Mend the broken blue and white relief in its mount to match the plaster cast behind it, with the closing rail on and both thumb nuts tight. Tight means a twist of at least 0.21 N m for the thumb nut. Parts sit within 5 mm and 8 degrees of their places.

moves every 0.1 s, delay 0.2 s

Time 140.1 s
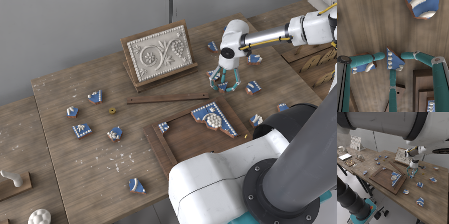C558 R552744441500600500486500401039t500473699i522513700m478513700e607616391

Rt500505500i495498500m505497500
Rt500505500i499500500m501500500
Rt500504499i494497498m507496498
Rt500509497i486492495m515492495
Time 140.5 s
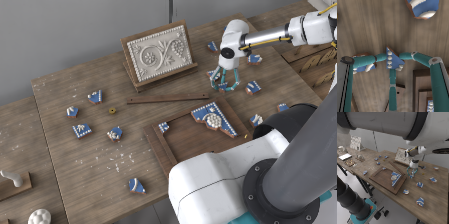C558 R552744441500600500486500401032t500478700i520511700m481511700e607616391

Rt500515495i478487492m523487491
Rt500515495i477487491m523489491
hold
hold
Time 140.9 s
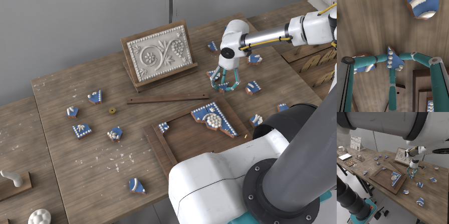C558 R552744441500600500486500401028t500481699i519511699m482509700e607616391

hold
R499494498m522490492e497496501
R498488497
R494473494
R490461489500500499500m523491492
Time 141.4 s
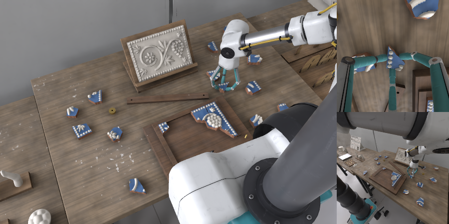C558 R552743441500600500486500401028t500481699i519511699m482509700e607616391

R483456481500499499500
R477460473500498499500
R471473464500497500500
R467484458499496500500e498494502
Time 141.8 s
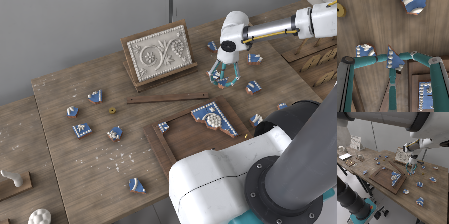C558 R549731437501600500486500401028t500481699i519511699m483510700e610610390

R464492455499495500500
R462495454499495500500t500513496i478488492m523492492
R462496453500495500500
R463497452500495500500
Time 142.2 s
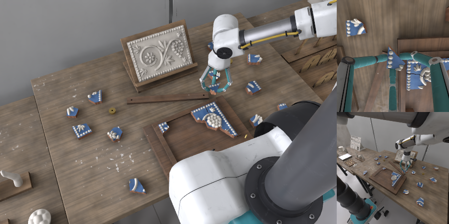C558 R538726423501600500491500400028t500481699i519511699m483510700e611608390

R463497452500495500500e483505507
R463497452499495500500
R463498454499495500500
R462499455499495501500
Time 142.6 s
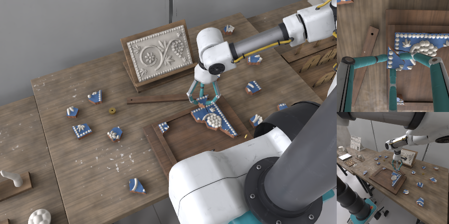C558 R525725407501600500497500400028t500481698i520511699m483510700e605610392

R463504455500496501500
R466508458500497500500
R475509467500498500500e476512504
R483507480
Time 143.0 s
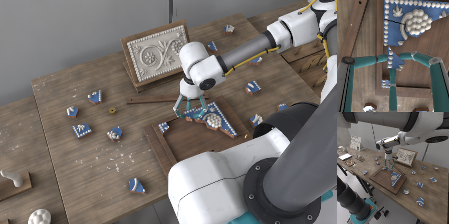C558 R512726392501600500503500400028t500481698i520511699m483510700e596613395

Rt500512496i477489491m523492491
R497501496
hold
hold
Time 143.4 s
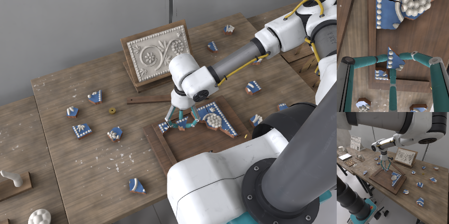C558 R507729385501600500504500400028t500482698i520511699m483510699e589616396

R500499499
R500499499
hold
R500499499
hold
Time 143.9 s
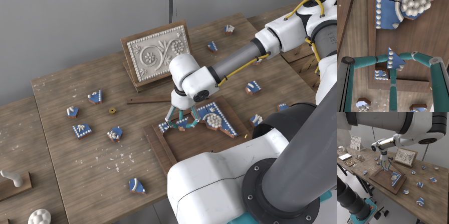C558 R507729385501600500504500400028t500482698i520511699m483511699e589617396

R500499499i476490492
R500499499
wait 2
R499505500
R498511501t501510497i476489491
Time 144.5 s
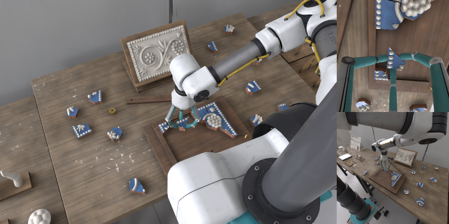C558 R507729385501600500504500400028t500482698i520512699m483511699e589617396

R498515500
R498514500
R499512499
R500510499
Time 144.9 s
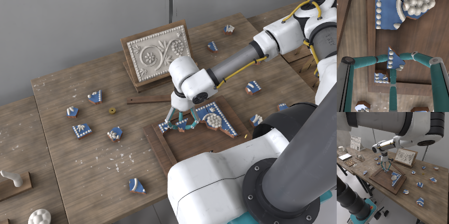C558 R507733386501600500504499400028t500482698i520512699m483511699e588618396

R500507499501500500500
R499504499
R499502498
Rt501507498i481492494m518494494
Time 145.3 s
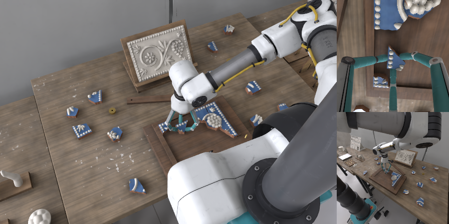C558 R507736386501600500504500400028t500482698i520512699m483511699e587621396

Rt500503499i494497498m506498498
Rt500499500i500501500m499500500
Rt500499500i501501500m499501500
Rt500499500i501501500m499501500
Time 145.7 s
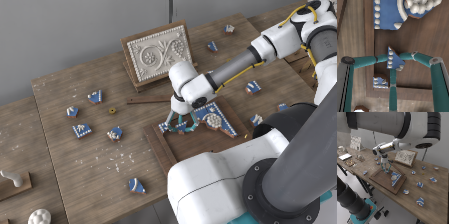C558 R507737386501600500504500400029t500481698i520512699m482511699e587621395

Rt500498500i502501500m498501500
Rt500495500i503502500m495503500
Rt500494501
R499499499i501501500m497501500
Rm499500500
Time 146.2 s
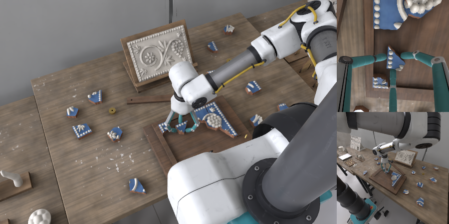C558 R507737386501600500504500400038t500476698i524514700m478513699e587621395

Rt500499500
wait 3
R500495499
R500491499
R499485500
R499482500
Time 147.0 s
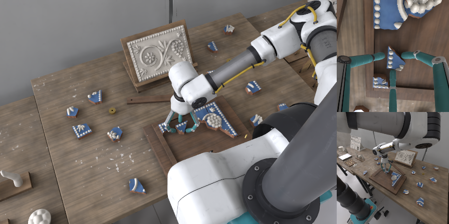C558 R507737386501600500504500400043t500473699i524514700m476514700e587621395

R500482500
R502485498500499499500t500502500i497498500m502498500
R508490495500494500500t500504500i496497500m504497500
R515494493500487500500t500507500i494496500m506496500
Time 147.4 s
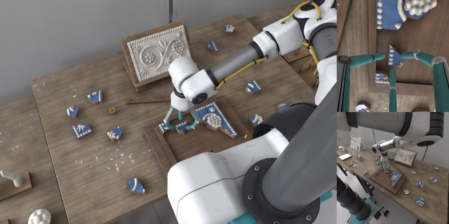C558 R507731386501600500504500400043t500473699i524514700m476514700e588618396

R521497491500483500500t500511500i491494500m510495500
R523499491500482500500t500502500i496498499m503498499
R516505493500487500500t500507498i489494497m510494497
R508511496t500503500i497499500m503499500
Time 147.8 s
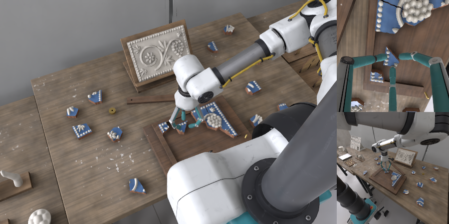C558 R511729385501600500516500401027t500480699i518510700m483510700e592616396

R501515498t500504499i496498499m505498499e497505500
R499515498t500508498i491494497m510495497
R499512498t500498501i501501501m499501501
R499509498t500503500i496498499m504498499
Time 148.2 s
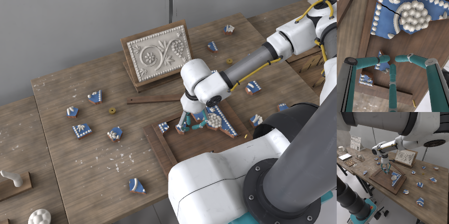C558 R515732383501600500527500404014t500486699i511507699m489507698e595617395

R498506499t500497502i505504503m494503503
R496503500
R494501501t500498501i504502502
R492499502
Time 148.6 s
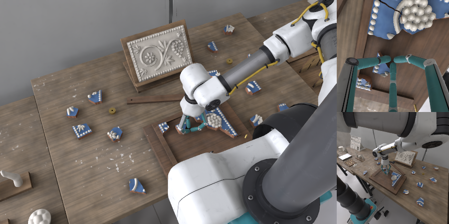C558 R515736383501600500527500404006t500489698i508505698m493505698e594618395

R491499503
R490499503
R490499503
R490499503
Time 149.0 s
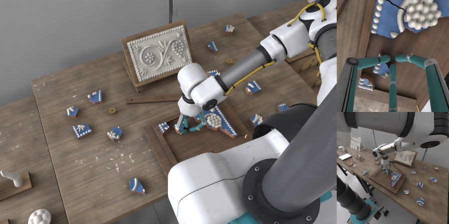C558 R513737384501600500527500404013t500487699i511507700m489507700e591619395

R490500504
R490500504
R490499503
R492498502
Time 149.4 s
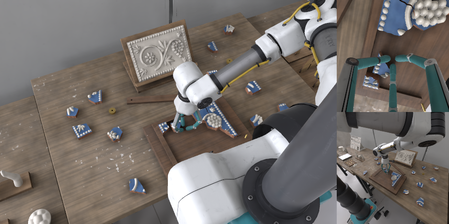C558 R510737386501600500527500404013t500487699i511507700m489507700e588619396

R493498502
R494499501
R495499500
hold
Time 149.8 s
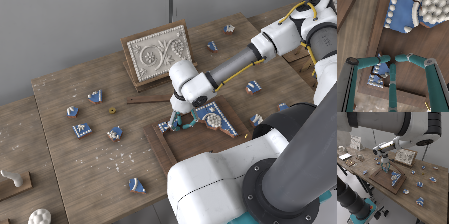C558 R507737387501600500527500404013t500487699i511507700m489507700e586619396

hold
hold
R499499500500499500500
R499499500500498500500
R499499500500497500500
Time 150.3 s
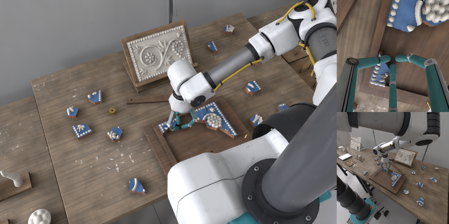C558 R506737387501600500527500404013t500487699i511507700m489507700e585619397

R499499500500497500500
R499499500500497500500
hold
R499499499
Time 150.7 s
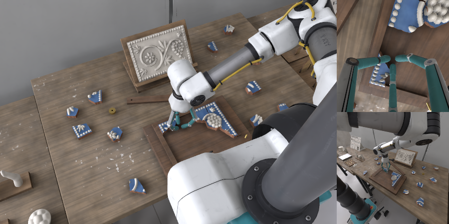C558 R506737387501600500529500404013t500487699i511507700m489507700e585619397

hold
Rt500499500
hold
R500498499
R502497498t500499501
R503494498
R504491497
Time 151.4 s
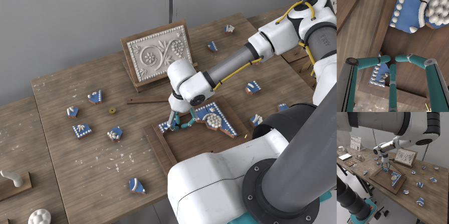C558 R506737388500600500531500405013t500487699i511507700m489507700e584619397

R503485497
R502479497t500499500i502501500m498501500
R501475498t500493500i507504500m493504500
R501473499t500499500i502501500m498501500
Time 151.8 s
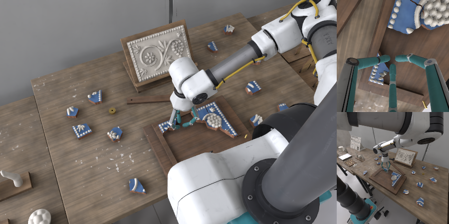C558 R507733387500600500531500405014t500486700i511507700m489507700e586617397

R500474499t500495500i505503500m495503500
R499478498t500492500i507504500m493504500
R499486499t500485500i513507500m487507500
Rt500483500i515508500m485508500
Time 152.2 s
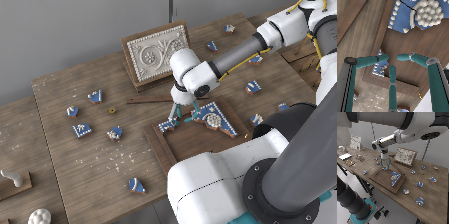C558 R507725387500600500531500405025t500481700i516510700m483510700e589613397

Rt500483500i515509500m485509500
R500498499t500483500i515509500m485509500
Rt500487500i512507500m488507500
hold
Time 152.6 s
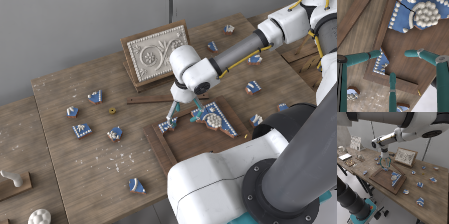C558 R507722387500600500531500405067t500459700i534520700m466520700e589611397

hold
hold
Rm499501500 B499496506
B497488516
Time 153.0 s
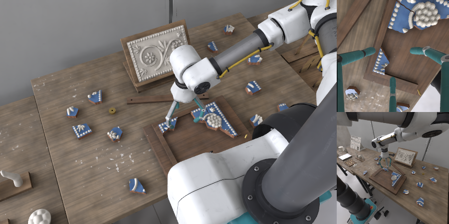C558 R507722387500600500531500405088t500449700i544525700m456525700e589611397

B495477528
B493468540
R504500500500500500500 B492459551
B491452560
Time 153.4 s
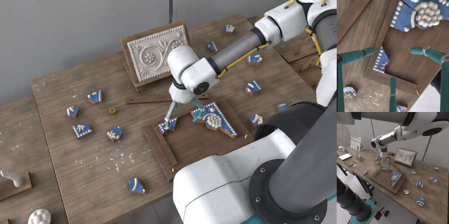C558 R506722387501600500536500407089t500449700i544525700m456526700e589611401

B490446568
B489441575
B489438579
B489436582
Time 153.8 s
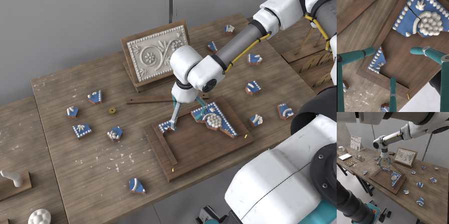C558 R509722387501600500552500415089t500449700i544525700m456526700e588611414

R500499500 B489435583
B489435582
B489438578
B490442573
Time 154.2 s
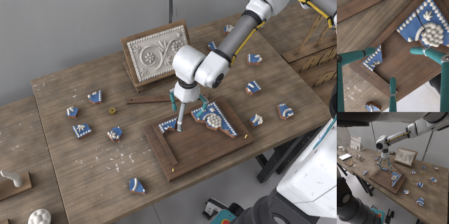C558 R510722388501600500571500429089t500449700i544525700m456526700e580611432

B491447567
B492454559
B492461550
B493470539
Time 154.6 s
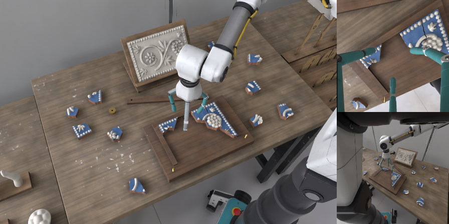C558 R511722389501600500583500445089t500449700i544525700m456526700e570611446

B495479527
B498489515
hold
hold
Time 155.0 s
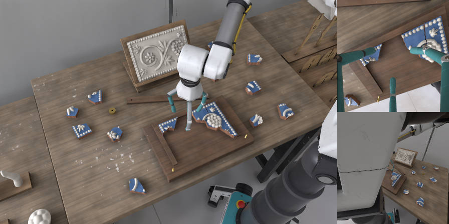C558 R512722389500600501589500454089t500449700i544525700m456526700e562611453

hold
hold
hold
hold
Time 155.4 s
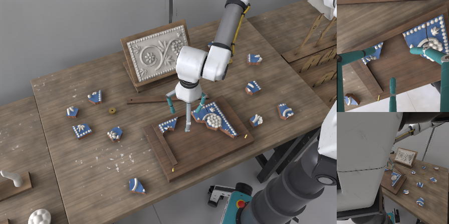C558 R511722388501600501589500454089t500449700i544525700m456526700e561611453

hold
hold
hold
hold
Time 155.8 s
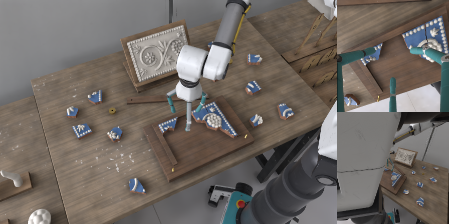C558 R511722389501600501589500454089t500449700i544525700m456526700e562611454

R502499500500501500500
R505499503500503500500
R512499511500508500500
R519500519500513500500
R525501527500518500500
R528501531500520500500
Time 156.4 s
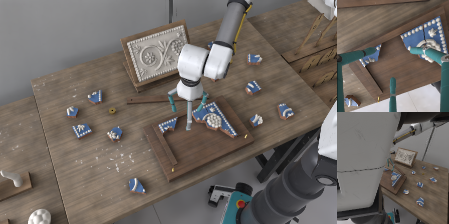C558 R513722390501600501587500451089t500449700i544525700m456526700e564611455

R529501532500522500500
R530500532500522500500
R530500532501522500500
R530499532501522500500t500499500i501501500
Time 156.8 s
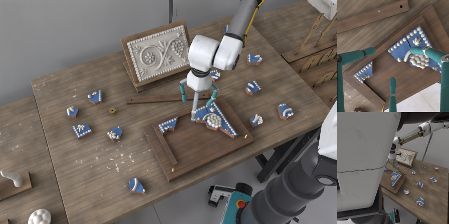C558 R521723401501600500574500433089t500449700i544525700m456526700e577611462

R530499532501522500500
R530499532500522500500e546493510
R530500532500522500500
R530500531500522500500
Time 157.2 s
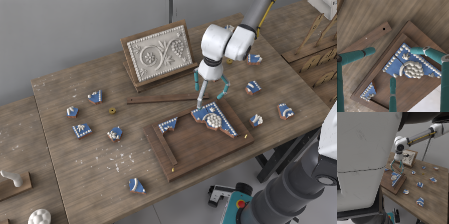C558 R532723412500600500553500415090t500449700i544526700m456526700e593611467

R531500531500522499500
R531499531500522499500
R531499532500522499500
R530499533501522500500
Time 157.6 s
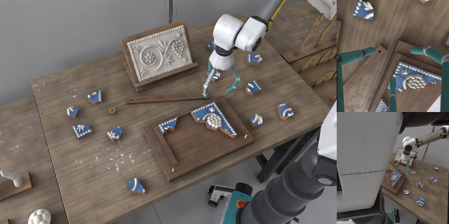C558 R542723424500600500529500404090t500448700i544526700m456526700e609609469

R529500533501522500500
R528500533501522500500i501500500m499500500e539490495
R529501533500522500500
R529501534500522500500
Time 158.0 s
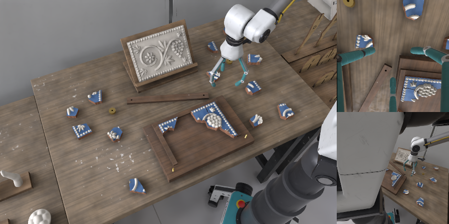C558 R552723436501600500503500400090t500448700i544526700m456526700e625606469

R530501534500522500500
R531499533500522500500
R531499533501522500500
R530499532501522500500
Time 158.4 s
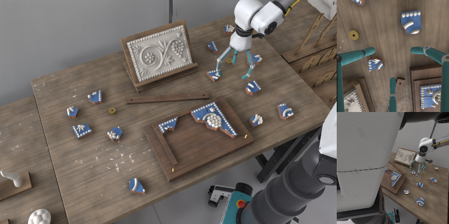C558 R561724448501600499477499403091t500448700i545526700m455526700e637603467

R530500532501522500500
R531501533500522500500e527495489
R531501533500522500500
R530502533500523500500
